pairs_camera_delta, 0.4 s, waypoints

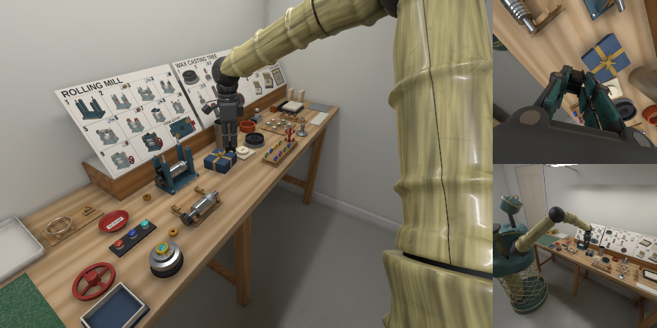R -59 -86 819, 0 82 58, -11 -57 81, 26. Base. Head -26 35. Camera 569, 0 -81 -58

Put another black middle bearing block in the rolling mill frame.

position x=-53 y=-16 z=-28 rotation rx=+0.0 ry=+13.7 rz=+9.7 grip=-11 | head pan=+0.1 tilt=+0.0
